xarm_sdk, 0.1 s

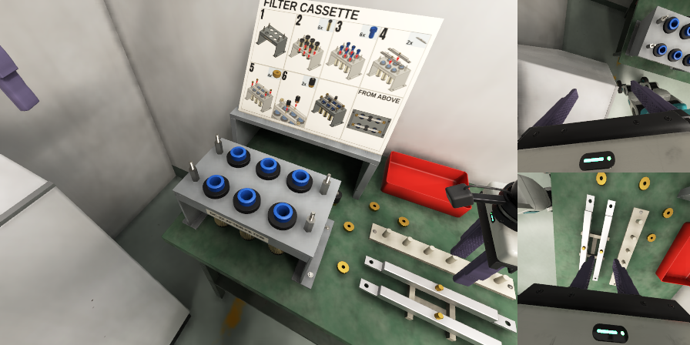R 325 -370 144, -5 -13 -99, 94 -35 0, 44. L 399 389 428, 0 0 -100, 0 -100 0, 128. Base. Head 3 49. Camera 147 4 593, 65 4 -76, 5 -100 0
right.set_servo_cartesian([324.5, -370.2, 144.3, 179.8, 8.1, 69.3])
right.set_gripper_position(295)
left.set_servo_cartesian([398.9, 388.8, 427.8, 179.9, 0.0, 0.0])
left.set_gripper_position(850)
base.move(0.0, 0.0, 0.0)
head.move(3.1, 49.3)

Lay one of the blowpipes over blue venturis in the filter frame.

right.set_servo_cartesian([313.5, -379.6, 103.9, 179.7, 11.1, 66.1])
left.set_servo_cartesian([399.2, 388.8, 427.6, 179.9, 0.0, 0.0])
base.move(0.0, 0.1, 0.0)
head.move(3.3, 49.3)
